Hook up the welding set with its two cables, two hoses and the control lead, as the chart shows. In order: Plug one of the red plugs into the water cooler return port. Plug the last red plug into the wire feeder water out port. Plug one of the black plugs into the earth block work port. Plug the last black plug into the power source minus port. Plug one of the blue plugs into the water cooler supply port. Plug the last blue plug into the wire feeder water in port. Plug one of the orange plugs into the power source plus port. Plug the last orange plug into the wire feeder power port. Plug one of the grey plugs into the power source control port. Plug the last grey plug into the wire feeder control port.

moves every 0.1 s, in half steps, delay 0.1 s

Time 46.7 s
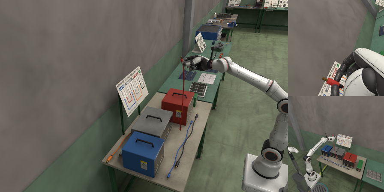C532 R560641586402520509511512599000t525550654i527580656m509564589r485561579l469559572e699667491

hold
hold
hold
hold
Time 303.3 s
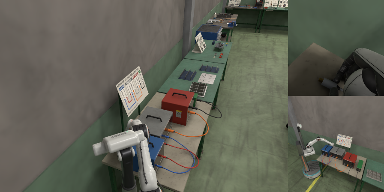C532 R444829559507597475409517538004t525543655i526577657m509562592r486558581l469559574e488707481

hold
R501494498497500501500m500502498r500502499
R501480498494500504500
R502466501491500505500t502520491i504482489r499502498l500500499
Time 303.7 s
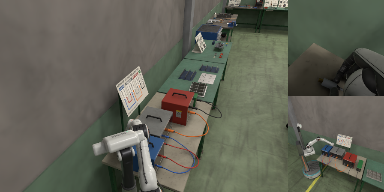C532 R444829559507596474409517538005t524544655i526577658m509563589r486560580l469560572e488707481

R501456503489500506500t502515493i503486491m500501498l500501498
R502460501487500505500t502514494i503487492m500501499l500500499
R502468501489500504500t502516493i503485491
R502480501t502518492i504483489m500500501l501499501
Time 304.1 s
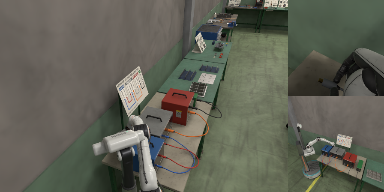C532 R444820559503594466408516536005t524544655i527577658m509565587r485561578l468560571e490707482

R501490498497500501500t501514494i502487492l501500500
Rt501512495i502489493
Rl501500500
Rl501500501
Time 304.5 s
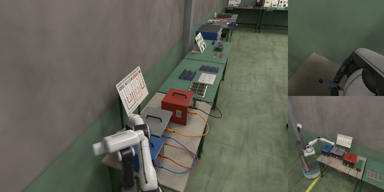C532 R444818559502594465408516536005t524544655i526577658m509565588r485562578l468560571e490708483

hold
hold
R499500497
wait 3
R497498497
R492498494500498500500
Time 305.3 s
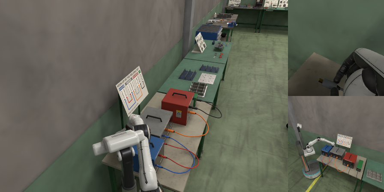C532 R444819559502593465408516536005t524544655i526577658m509565588r485562579l468560572e490708483

R486500492502496501500
R481500489504496502500
R474500489504496502500
R467500485503494503500
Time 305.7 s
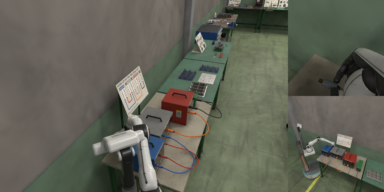C532 R441819557503594466407515534005t524544655i526577658m509565588r485562579l468560572e489708482

R464502482505494504500
R463504479505494502500
R462508477507490503500
R463512475508488506500
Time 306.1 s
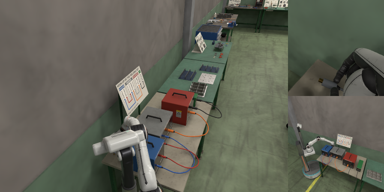C532 R432820554503595469405512530005t524544655i526577658m509565588r485562579l468560572e485706481

R468516473508488506500t501513495i503488493r500500501
R472518474508488506500
R477520479506492505500t501512495i502489493
R483522484505494502500i501488493
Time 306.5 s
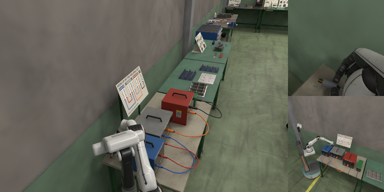C532 R425824549502597475403507521005t524544655i528577658m509565588r485561580l469560572e482705479

R491520490t501514494i502487492r500500499
R496516494t501512495i502488493
R499510497t501511495
R501506498t501509496i501491495
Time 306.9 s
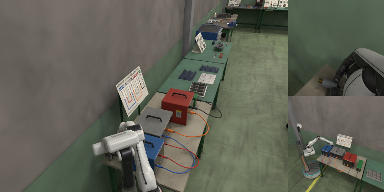C532 R423828548502597477402506519005t524544655i526577658m509565588r486561579l469560572e481706479

Rt500503499i501497499
Rt501500500i501500500
Rt500499500i500502500
Rt500498500i501502500
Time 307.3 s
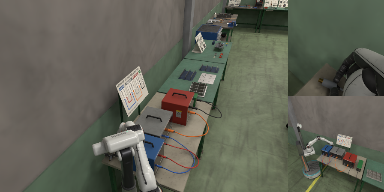C532 R423829548501597477402506520006t524544655i527578658m509565588r486561579l469560572e481706479

Rt500497500i501503500
Rt500494500i500507499m500499503r500499502l500499502
Rt500492500i498513499m500498509
Rt500497499m500497510r500497508l501497507
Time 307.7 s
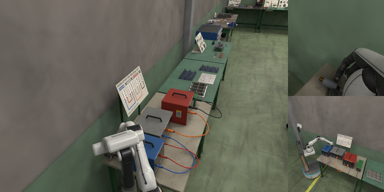C532 R423829548501597477402506520014t524539655i527584657m509564590r486561580l468559573e481706479

Rt500501499i498506499m500498510r500498505l502496506
Rt500505499i499501499m499500508r500496506l501498507
Rt500504500r500497505l500501504
Rm500501503l500501504
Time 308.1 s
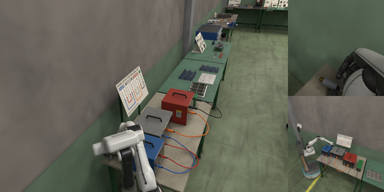C532 R423829548501597477402506520016t524539654i525592656m509562603r486557588l469556581e481706479

Rr500500503
Rm500500501r500501502
Rr500501502l501499501
Rr500501502
hold
R502498495500502500500
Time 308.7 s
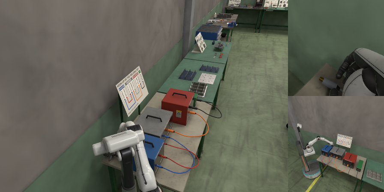C532 R423829548501597477402506520015t524541655i525592656m509562605r486556593l470556584e481706479

R504500491501504498500
R503504493
R502506496
R501508498
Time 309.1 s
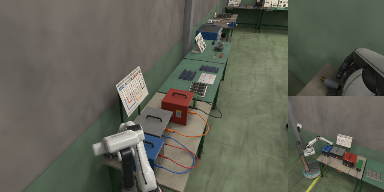C532 R424830547502597477403507521015t524541655i525592656m509562605r486557594l470555584e481705478

R501506498
R501508498
R503510497
R503512497
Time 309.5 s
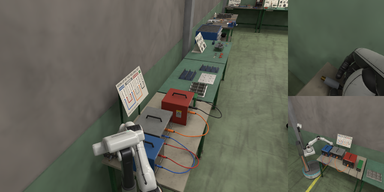C532 R424831547501597477403506521014t524541655i525591655m509562605r486557594l470555584e480706479

R503498497i499501502
hold
Ri499502502
hold
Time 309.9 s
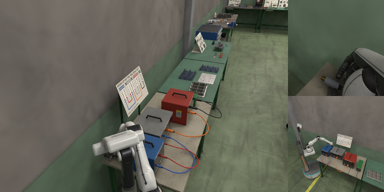C532 R424831547501597477403506521014t524541655i525592656m509562605r486557594l470555584e481706479

hold
Ri499501502
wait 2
R503504497t500505500i500495500
hold
Ri501495500
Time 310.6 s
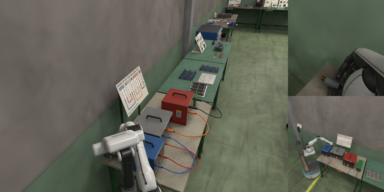C532 R424831547502597477403506521011t524543655i525590657m509562605r486557594l470555584e481706479

Rt500502500i500495500
Rt500502500i500495500
Rt500502500i500495500
Rt500502499i500497499r500501499
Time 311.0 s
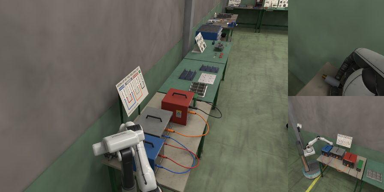C532 R424831547502597477403507521005t524546655i525585656m509562605r486557594l470555584e481706479

Rt501510495i502490495m500500497r500501497l500501497
Rt502517491i503484491m500500495r500500496l501501496
R501502498t503519490i504482490r500500496
Rt503520491i504481490m500500495r500500496l501501496
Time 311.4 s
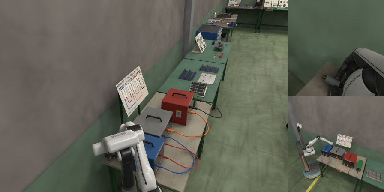C532 R424831547502597477403507521003t524548653i526583655m509562601r486557590l470556581e481706479

Ri503482491m500500496r500500496
R501496498m500500496r500501496l500501497
R501492498497500501500i500482491m500500496r500501496l500501497
R501482498495500502500t504517492i503483491m500500496r500501496l500501497
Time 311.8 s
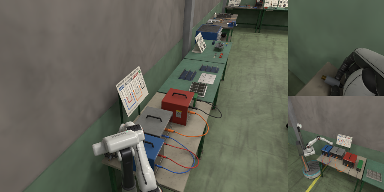C532 R424831547502597477403507521002t524549653i526583655m509562596r486558585l470558577e481706479

R502470501491500500500t503513495i502487494m500500496r499501496l500501497
R502460501488500501500t503509497i502491496m500501496r499501496l500501497
R501458503488500503500m500501496l500501497
R503460503488500503500t502512495i502489495m500502498r500502498
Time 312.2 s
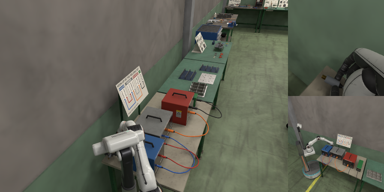C532 R424824546500596470402507521003t525548654i526583656m509563590r486559580l469559573e481706479

R502466501488500501500t502514493i502487493
R501478498493500501500t502512495i502489495m500501499r500502499
R501490498t502511495r499502499
R501496498497500501500t501508497i501492496
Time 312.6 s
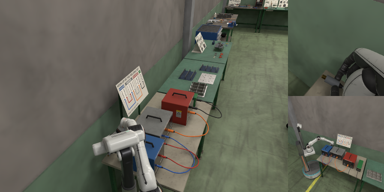C532 R424819547499594465402507521004t525548654i526583656m509564588r486561579l469560572e482707480

Ri501492496
Rm500500501
hold
hold
hold
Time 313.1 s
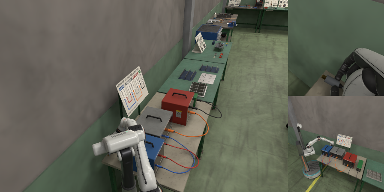C532 R424818547499593464402507521004t525548654i526583656m509564589r485561579l469560572e482707480

hold
R501502498502500501500
R501506498504500500500
R499510497509500500500
R499512497511498500500
R499518497513498499500
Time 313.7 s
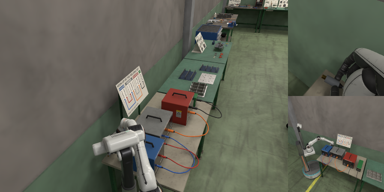C532 R424820547499594467402506521004t524548654i526583656m509564589r485561579l469560572e482706480

R499522497513498499500
R499526497513498499500t502510496i502491495r500500501
R501526498511498500500t502509496i502491496
R501522498t502510496
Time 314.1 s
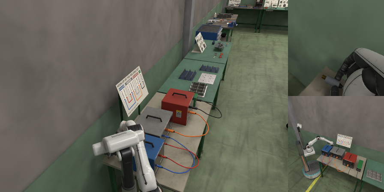C532 R423825547500597475402505520004t525548654i526583656m509564589r485561579l469560572e481705478

R501518498t501509496
R500512500i501492496r500500499
R501506498t501506498i501494497
R501500498t500502499i500498499r500501500
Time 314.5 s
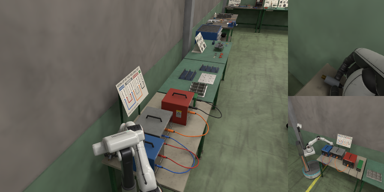C532 R423830547500597477402504519004t525548654i526583656m509564589r486561579l469560572e481706479

Rt500499500i500501500r500500501
Rt500499500i500501500
Rt500498500i500502500
Rt500498500i500502500
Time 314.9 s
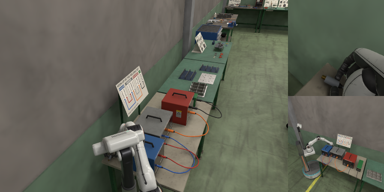C532 R423830547500597478402504519007t524546655i526585657m509564589r486561580l469560572e481706479

Rt500495500i499506500m500499503r500499502l500499502
Rt500491501i499510500m500499508r500496505l501496504
Rt500493500i499509500m500499508r500496506l500499506
Ri499505500m500500509r500498508l502497506
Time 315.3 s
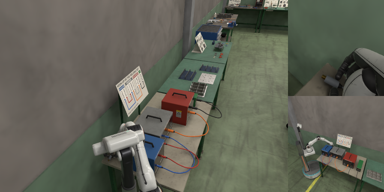C532 R423830547500597478402504519015t524541655i525591657m509563593r486559582l469558574e481706479

Rm500499508l501499507
Rt499500500m500499507r500501505l501499506
Rr500500503
Rr500500503
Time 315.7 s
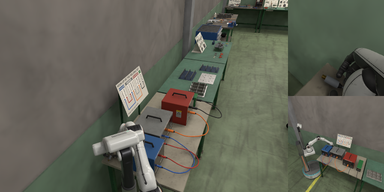C532 R423830547500597478402504519021t524537654i524596657m509562604r486557591l470555582e481706479

hold
Rl500500501
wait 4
R502498501
hold
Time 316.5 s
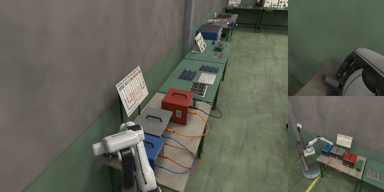C532 R423830547500597478402504519020t524537655i524596657m509562605r486557593l469556585e481706479

hold
hold
R501498498500504500500i500499500
R500500496500510500500
R498500495500510500500
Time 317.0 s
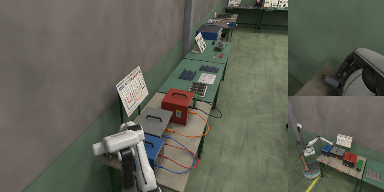C532 R423830547499597477402504521020t524537655i524596657m509562605r486557593l469556585e481706479

R497504497
R498506499
R501508498
R503510499
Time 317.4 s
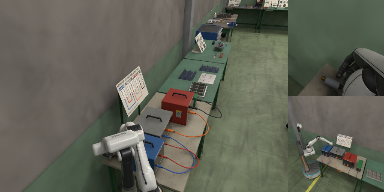C532 R422831547498597477403504525019t524537655i524594656m509562605r486557593l469556585e481706479

R503512497t500501500
R503498499
Ri499502502
hold
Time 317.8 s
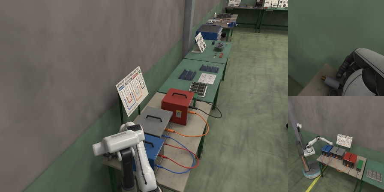C532 R422831547498597478403504525019t524538655i524595656m509562605r486557593l469556585e481706479

R502500496i499502501
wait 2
R503502497
Rt501503500i500498501
Rt501505500i501496500
Ri501495500
Ri500495500
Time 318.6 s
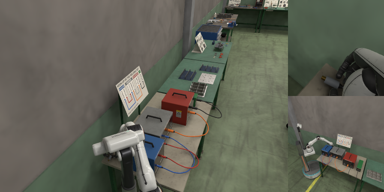C532 R423831547498597478403504525014t524541655i525593656m509562605r486557593l469556585e481705479

R501502498t500501500i500496500
Rt500501500i500496501
Rt500502500i501496501
Rt500503500i501496501
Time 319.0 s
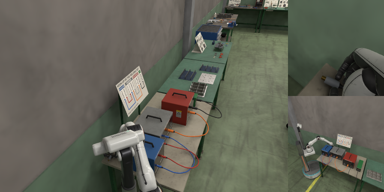C532 R423831547498597478403504525010t525544655i525588656m509562605r486557593l469556585e481706479

Rt499504500i500496500
Rt500504500i500495500
Rt500502499i500497499
Rt501510495i502490495m500500497r500500497l501500497
Rt502517491i503484490m500499495r500500496l501501496
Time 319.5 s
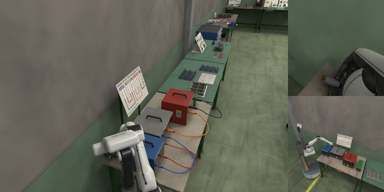C532 R423831547498597478403504525005t524546655i525584657m509562605r486557593l469556585e481706479

Rt502519491i503482490r500500496
Rt502516494i503485493m500500495r500500496l501501496
Rt501511497i502489496m500500495r500500496
Rt501508498i501492497r500501496l501501497
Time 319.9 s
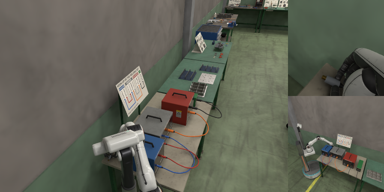C532 R423831547499597477403504525002t524548653i526583655m509561599r486557589l470557580e481706479

R501494498t502510496i502490495m500500496r500501496l500501497
R501486498497500501500t502513495i503488494m500500496r500501496l500501497
R503476499493500501500t501512495i502488494m500500496r499501496l500501497
R502466501490500502500t501508497i501491496m500501496r499501496l500501497
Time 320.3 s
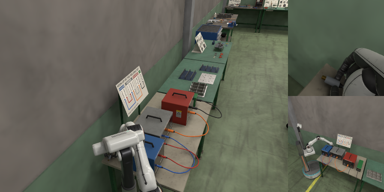C532 R423830547498597477403504525003t525548654i526583656m509561594r486558584l470558576e481705479

R501460503488500503500t501509496r499501497l500501497
R502458501488500503500t501508497m500502498r500502498l500501498
R502464501488500503500t501509496i502490495m500502499
R500470500490500502500r500502499
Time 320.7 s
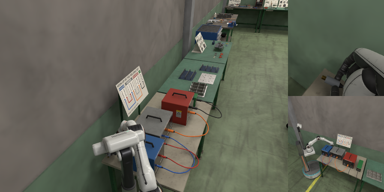C532 R423822547496595469403504524004t524548654i526583656m509563590r486559580l469560572e482705479

R501484498t502510496i502489495
Rt501508497i501491496
hold
hold
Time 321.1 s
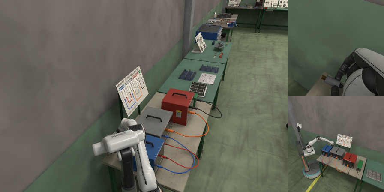C532 R423818547495594465403504524004t524548654i526583656m509564589r486561579l469560572e483706479

R503494499497500503500i502491496
R503488499494502504500
R502482501493504506500
R501474498490504509500
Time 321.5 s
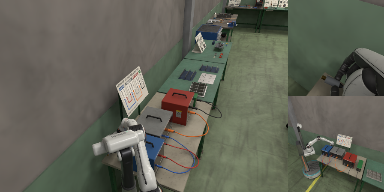C532 R423818547494593463403503525004t524548654i526583656m509564589r486561579l469560572e483707480

R501470498487506510500
R502466496484508512500
R502460496481508513500
R503454497477510516500t501509497i501490495
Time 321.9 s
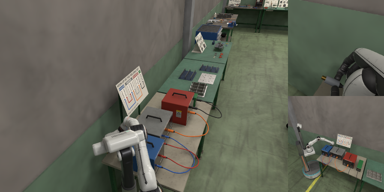C532 R422811546485588455404499529004t524548654i526583656m509564589r486561579l469560572e485707481

R502450495475512517500t502511496i502488494
R502446490472512518500t502509496i502490495
R499434487470512517500t501511495i502488494
R497422483470510517500t501509496i501490495m500500499
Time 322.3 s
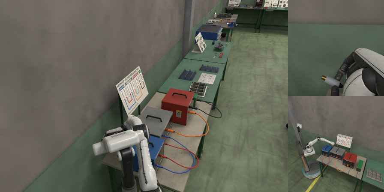C532 R422800545471576443408493538004t525548654i526583656m509564589r486561579l469560572e489708482

R495412478468510517500t501511496i502488494
R494406473467510516500t502514495i503486493
R492404468467510514500t502516493i503484491m500500501
R491404465469508515500t503518492i504483490
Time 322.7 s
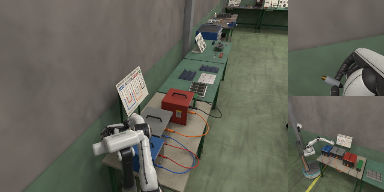C532 R420781540457558430412492547004t524548654i526582656m509564588r486561579l469560572e491704480

R491404465469508515500t503520491i504481489
R491404467472510514500t503519491
R492404468476512514500
R493402466481514513500t504517493i497483490
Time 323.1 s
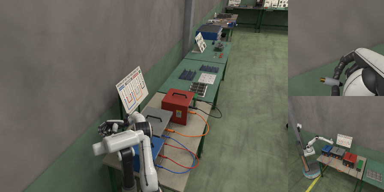C532 R417759533446537424417494556003t523549654i532582656m509564589r486561579l469560572e493695473

R492404468483514514500t504513495i496486492m500500499
R492402468483514514500t504515493i499483490
R494402473483514514500t504518492i504482490
R496400479484516512500t504519491i504481489
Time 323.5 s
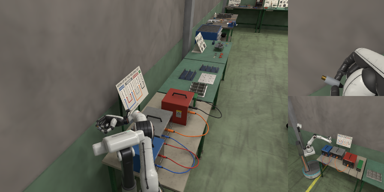C532 R414737526435521427425494566004t525548654i526582656m509564588r486561579l469560572e495684460

R500400485486518511500
R503398488489518510500m500500501
R506398496490520507500t503517493i501482490
R507398503493524506500t503514495i500485492m500501500
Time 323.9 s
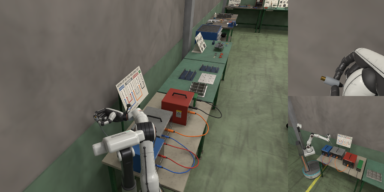C532 R413715524424507435435496576003t525548654i529582656m509564588r486561579l469560572e497675446

R512396508493524506500t503516493i499484490
R513398510493524506500t504518492i499482489
R514398513494526504500t504519491i502481489m500499500
R514398513494526504500
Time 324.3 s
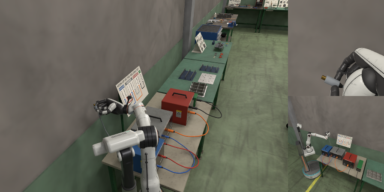C532 R415693527414501449449498586004t525548654i527582656m509565588r486561579l469560572e499670432

R513400515494526504500i501481488
R514400522493526506500
R519406530494526504500
R524416539496528500500
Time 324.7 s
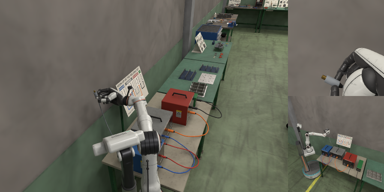C532 R417671532406496466466501594003t526548654i526582656m509564589r486561579l469560572e501667420

R530432551495532496500
R533450559496534489500
R538464567495534487500
R539470570495536487500
